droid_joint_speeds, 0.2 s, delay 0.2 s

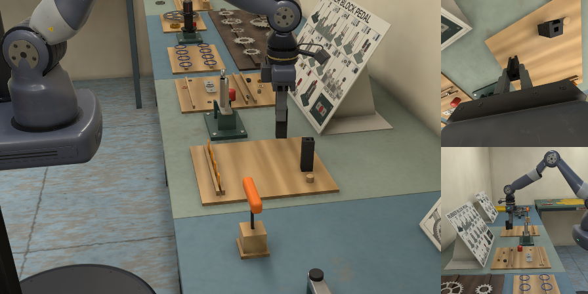R joints 15 49 68 0 63 -5, 584 -138 951, 0 0 -100, -16 -99 0, 22. Torso joints 540. Base. Camera 295 -1205 1456, 13 87 -47, 99 -15 -2

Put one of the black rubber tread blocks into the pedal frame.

[-0.06, -0.25, 0.03, 0.00, 0.22, 0.59, 0.85, 0.000, 0.000, 0.000, 0.00]
